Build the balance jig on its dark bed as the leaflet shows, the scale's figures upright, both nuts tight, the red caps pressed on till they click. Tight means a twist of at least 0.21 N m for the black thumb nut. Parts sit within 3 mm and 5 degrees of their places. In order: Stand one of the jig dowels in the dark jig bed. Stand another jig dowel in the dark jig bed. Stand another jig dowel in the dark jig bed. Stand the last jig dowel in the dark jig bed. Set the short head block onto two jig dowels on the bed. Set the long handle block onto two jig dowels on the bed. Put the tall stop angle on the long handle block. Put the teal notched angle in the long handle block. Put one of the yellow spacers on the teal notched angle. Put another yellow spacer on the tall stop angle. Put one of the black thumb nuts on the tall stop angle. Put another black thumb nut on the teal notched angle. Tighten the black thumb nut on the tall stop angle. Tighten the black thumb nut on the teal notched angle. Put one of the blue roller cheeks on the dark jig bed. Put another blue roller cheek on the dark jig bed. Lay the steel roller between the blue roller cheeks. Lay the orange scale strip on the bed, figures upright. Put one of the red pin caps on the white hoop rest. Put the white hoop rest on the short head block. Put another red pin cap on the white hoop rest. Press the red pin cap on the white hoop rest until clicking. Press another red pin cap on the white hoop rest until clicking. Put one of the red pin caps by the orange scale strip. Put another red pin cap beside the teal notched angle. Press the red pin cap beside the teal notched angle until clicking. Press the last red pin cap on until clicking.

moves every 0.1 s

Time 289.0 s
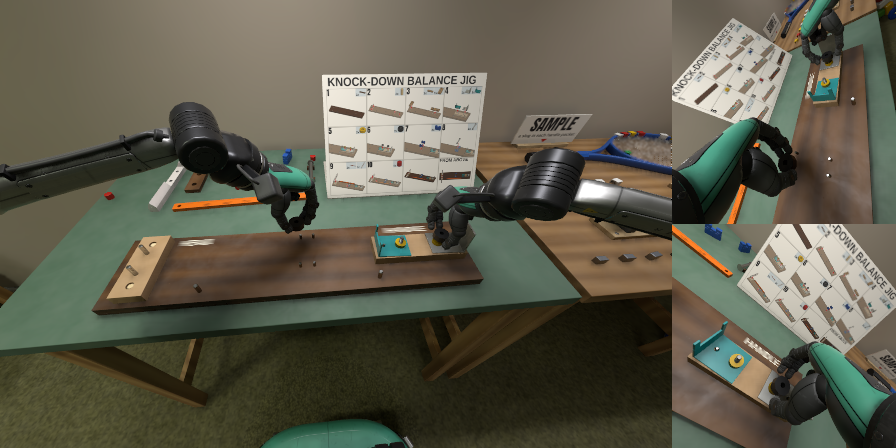C546 R553592330501600500488500599037t515520624i524573625m506573625r490540566l478540559e624540254 L481584329500600500430499429023t515473625i524436625m506434626r490459560l478460555e391541270 E495538

R500499501500462501500 Lr500500502l501501501
R500499500500467501500
R500499500501477501500 Ll500500501
R500499500501489501500
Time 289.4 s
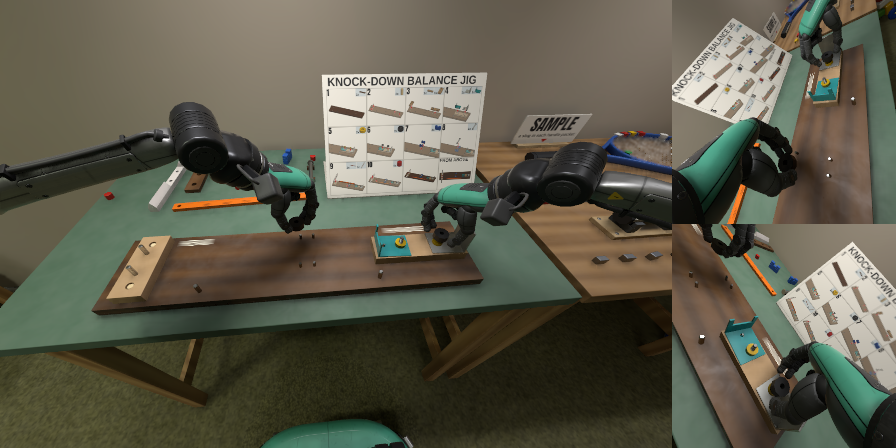C546 R553592330501600501443500582037t515520624i524573625m506573625r490540566l479539560e625539249 L481584329500600500430499429023t515473625i524436625m506434626r490459562l479460556e391541270 E495538

hold
hold
R501499500t500502500i500498500m500498500
R501499500499500501500t500504500
Rt500502500
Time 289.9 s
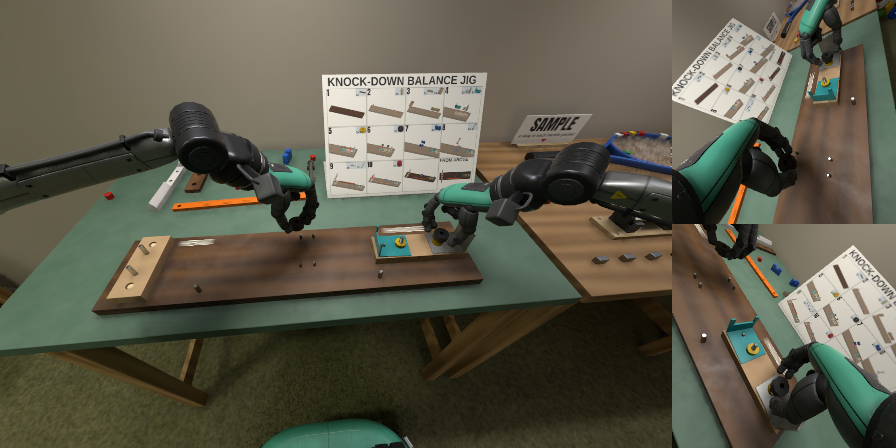C546 R553592330500600500442500582034t515522624i524571625m506571625r490540566l479539560e625539249 L481584329500600500430499429023t515473625i524436625m506434626r490459562l479460556e391541270 E495538

Rt500504500i500495500m500495500
Rt500504500
Ri500495500m500495500
Rt500504500i500497500
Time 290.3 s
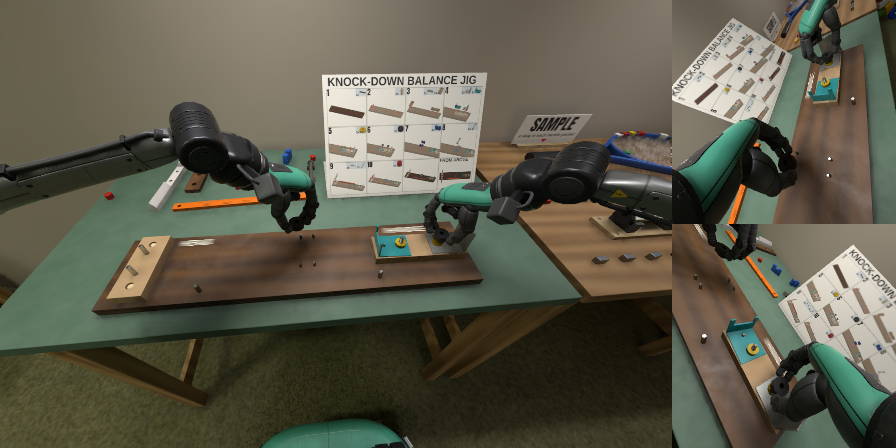C546 R553592330500600500442500582026t515526624i524567625m506567625r490540566l479539560e625539249 L481584329499600500430499429023t515473625i524436625m506434626r490459562l479460556e391541270 E495538

Rt500505499i499498499m500498499
Rt501513497i499495499m500495498r500500497l500500498
Rt501518495i499492498m500492497
Rt501516495m500493497r500500497l501500497
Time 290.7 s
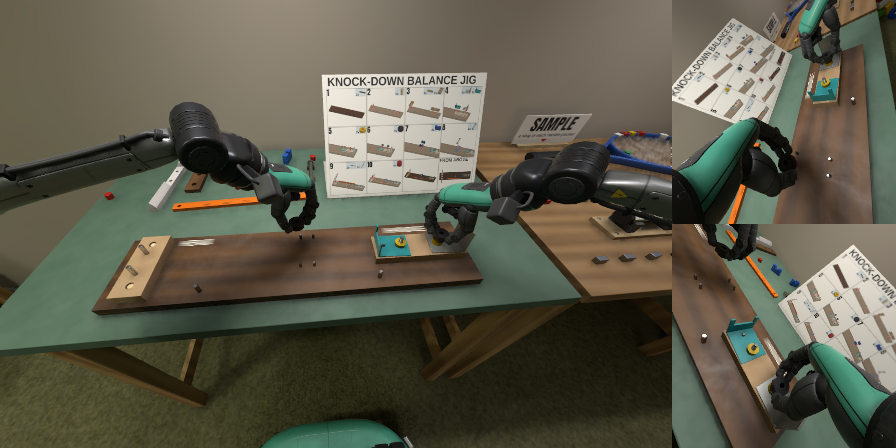C546 R553592330500600500442500582022t515528624i524565625m506565625r490540564l479539558e625539249 L481584329499600500430499429023t515473625i524436625m506434626r490459562l479460556e391541270 E495538

R500500500500501500500t502517495i499491497m500491497r500500497l501501497
R500500501500508500500t502515496i499492498m500492497r500500497
R500500500500515500500t501514496m500492498r500500497l500500498
R500500500500522500500t501513496i499493498m500493498r500500497l500500498
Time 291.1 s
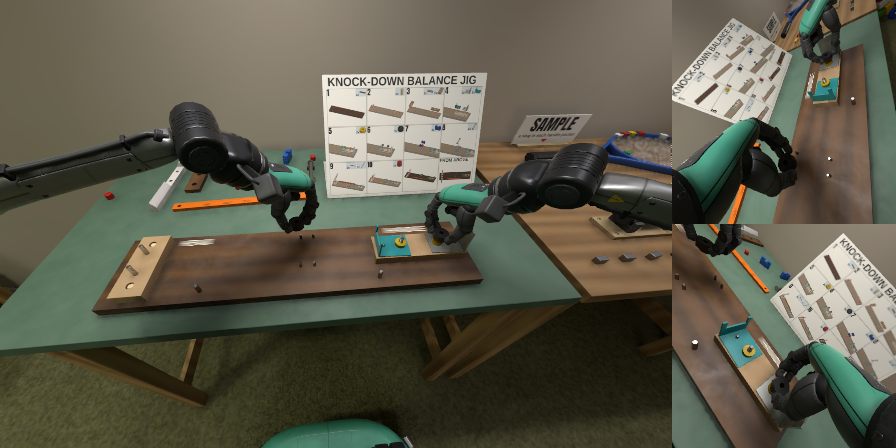C546 R553592330500600500455500589022t515528624i524564625m506565625r490540560l479539555e625539249 L481584329500600500430499429023t515473625i524436625m506434626r490459562l479460556e391541270 E495538

R500500500500526500500t501512497i499494498m500494498l500500498
R500500500500527500500t502511498i499495499r500501497l500501498
R500500500500527500500t502510498m500495498l500501498
R500500500500528499500e493502519
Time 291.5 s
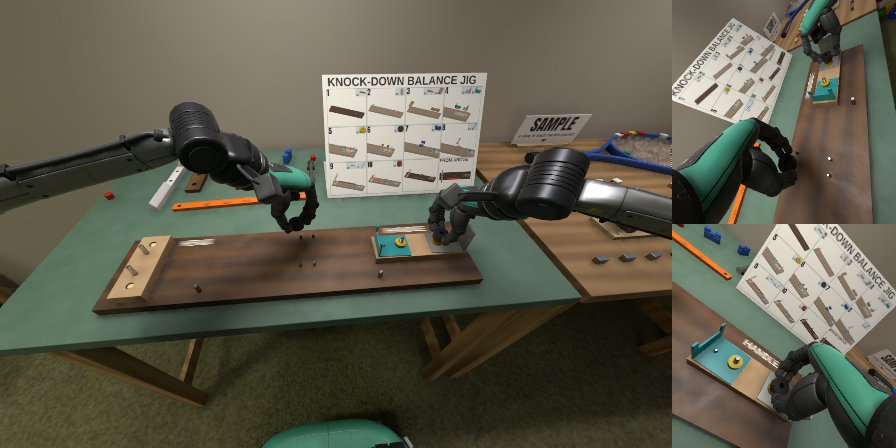C546 R553592330499600500488499599022t515527624i524564625m506565625r490540557l479540552e624540253 L481584329499600500430499429023t515473625i524436625m506434626r490459562l479460556e391541270 E495538

R500500500500528499500t502509498i499496499m500496499r500501499l500501499
R500500500500528500500t501508498r500502499
R500501500499527500500t501507498i499497499m500497499
R500500500499527500500t501506499r499501500
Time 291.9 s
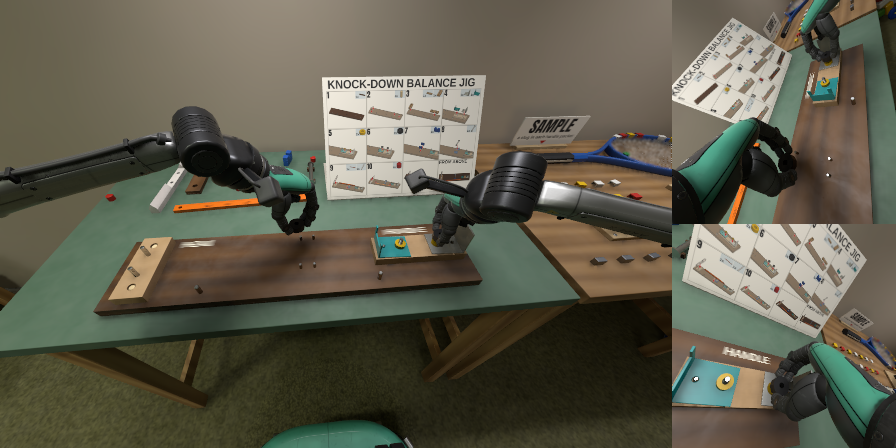C545 R553593331500600500528500596023t515527624i524565625m506565625r490542556l478541551e620543262 L481585329499600500430499429023t515473625i524436625m506434626r490459562l479460556e391541270 E495538

R500500500500527500500i499497499r499500501l500500501
R500500500500524500500t502508499m500496499
R500500500499520500500t502508498i499496499r500501500 Lt501495500m500504499r500500499
R500500499499512499500l500500499
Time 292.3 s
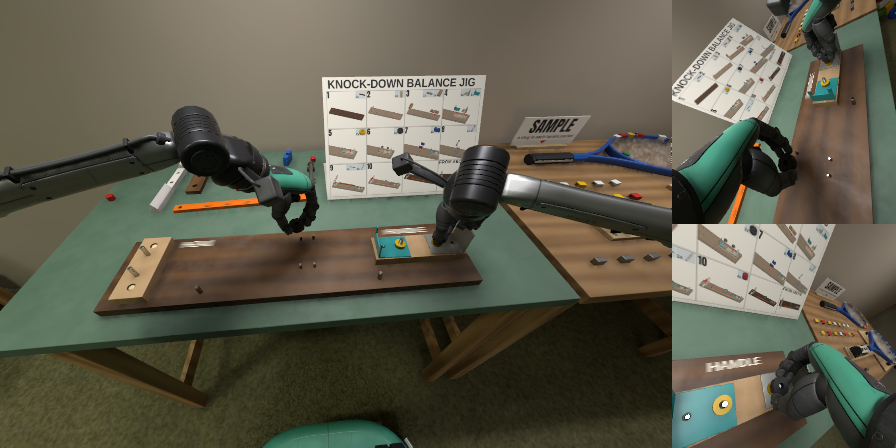C545 R553593331499600500561500579023t515527624i524565625m506565625r490542557l478541552e615546271 L481585329499600500430499429023t515473625i524436625m506434626r490459562l479460556e391541270 E495538

Ri499497499
Rt501507499l501500500 Lt500496499m500503499
Ri499496499 Li500501500r500500501
R500500500t501509498i499495499l501500500 Lt499497499m500502499
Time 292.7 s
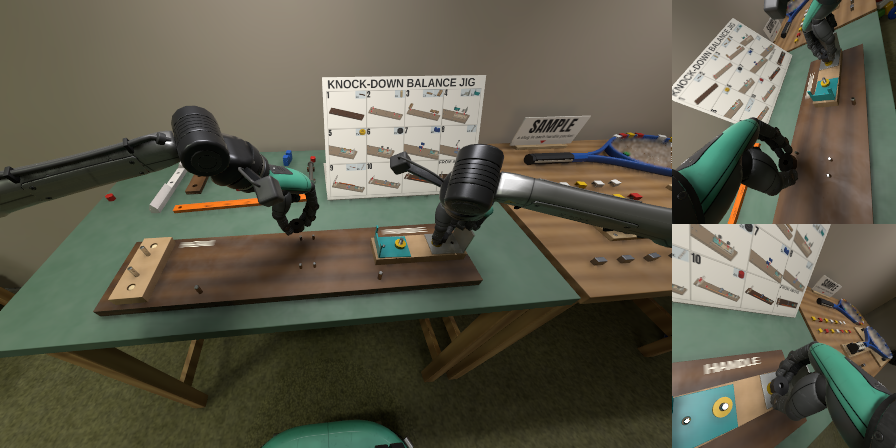C545 R553593331500600500563500578023t516527625i524565625m506565625r490543557l478541552e614546272 L481585329499600500430499429023t516473625i524436625m507434626r490459562l479460556e391541270 E495538

Lr500501502l500500501
Rt501506499i499497500m500497499
Rt500502500i500499500m500499500 Lt500497499l500501501
Rt500499500i500501500m500501500 Lr500500501l500501501
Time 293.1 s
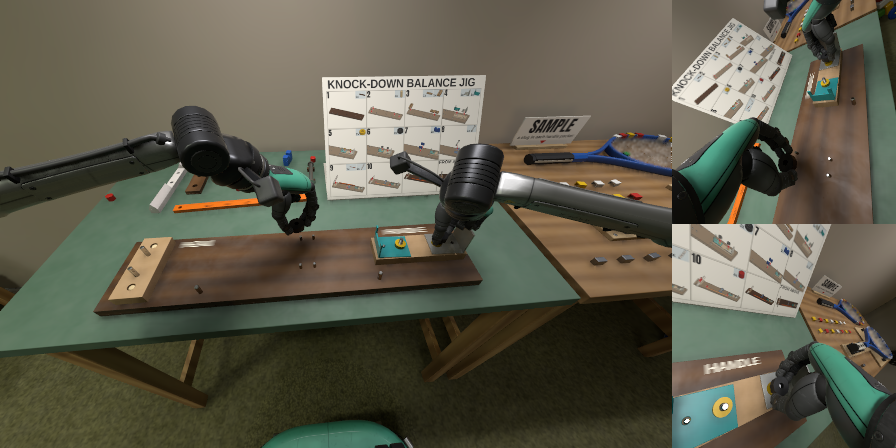C545 R553593331500600500562500578024t516526625i524565626m506565626r490543557l479541551e614546272 L481585329500600500430499429023t515474625i524436626m507434626r490460564l478461557e391541270 E495538

Rt500499500i500502500m500502500 Lt500498499
Rt500498500i500502500m500502500 Lr500500501
Rt500498500i500503500m500503500 Lt500496499
Rt500495500i500506500m500506500r500499501l500500501 Lt500494499m500503499r500500499
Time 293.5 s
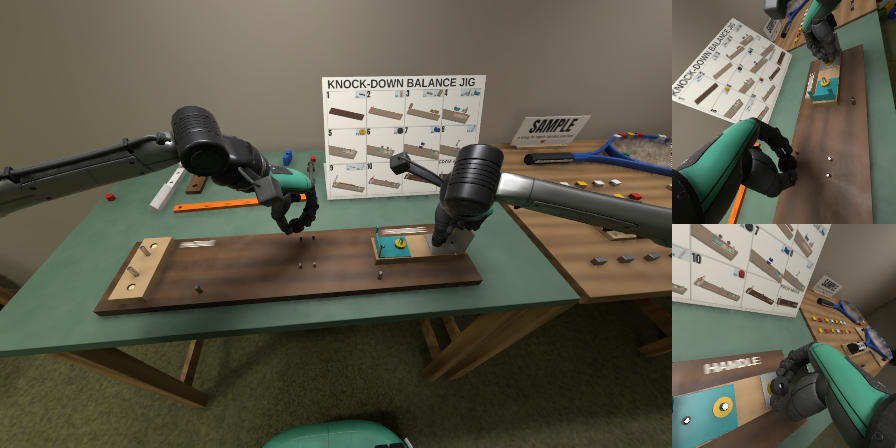C545 R553593331500600500562500578029t515524625i524568626m506568625r490543557l479541551e614546272 L481585329500600500430499429023t515474624i524436626m507434626r490460564l478461558e391541270 E495538

Rt500493500i500507500m500508500r500498503l501498503 Lt501492499i499502500m500504499r500499498l501499498
Ri500506500r500499503l500498505 Lt501492498i499502499r500500497
Rt500497500r500499507l500499503 Lt500493499r500500497l501499498
Rr500499505l500500502 Lt500495499i500502499r500499497l500499498
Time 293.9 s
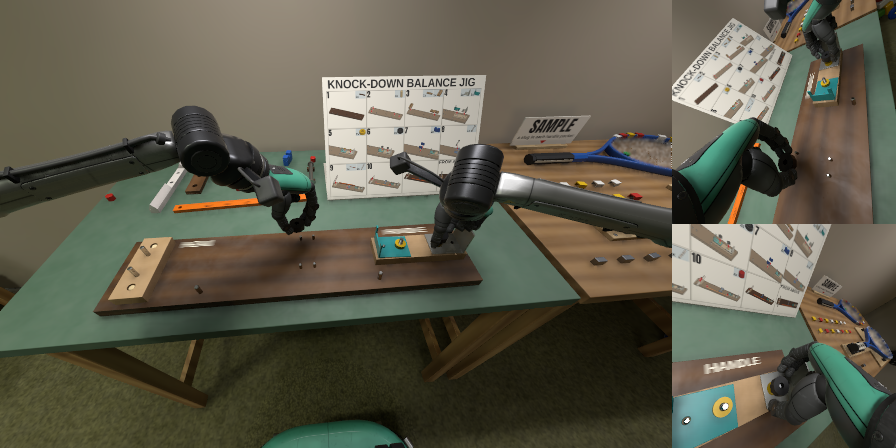C545 R553593331500600500562500578042t515518625i524575626m506575626r490541562l478539556e614546272 L481585329500600500430499429023t516472624i523436625m507434626r490459561l479460556e391541270 E495538

Rr500499505l500500502 Lm500503499r500499499
Rr500500502
Rr500500502l500500502 Lt500496499i500501500l500501501
Rr500500501 Lr500500501
Rl501500502
